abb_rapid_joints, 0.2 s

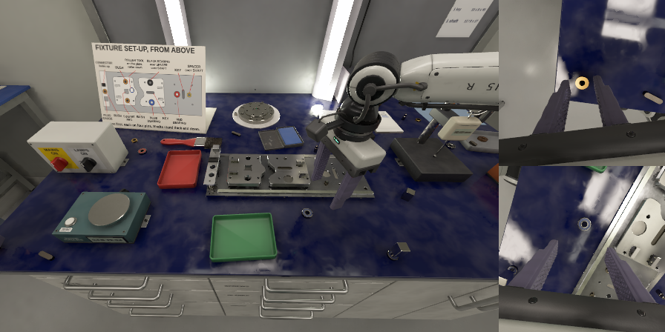R joints 110 40 -112 105 -77 78 -46, 448 -182 101, 0 0 -100, 96 28 0, 76. L joints 110 94 -117 89 89 -83 12, 347 595 35, 0 0 -100, 28 -96 0, 38. Torso joints 373. Base. Head 0 46. Camera 151 0 484, 70 0 -72, 0 -100 0
T_ROB_R: MoveAbsJ [110.4,40.2,-112.0,105.0,-77.2,78.2,-45.8], vmax, fine, tool0;
T_ROB_R: g_MoveTo 75.9;
T_ROB_L: MoveAbsJ [109.9,93.5,-116.5,88.8,88.8,-83.4,11.8], vmax, fine, tool0;
T_ROB_L: g_MoveTo 37.6;
Set_torso [373.2];
Set_base [0.0,0.0,0.0];
Set_head [-0.1,45.7];

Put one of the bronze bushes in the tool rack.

T_ROB_L: MoveAbsJ [108.8,92.9,-117.3,88.4,89.2,-81.5,12.5], vmax, fine, tool0;
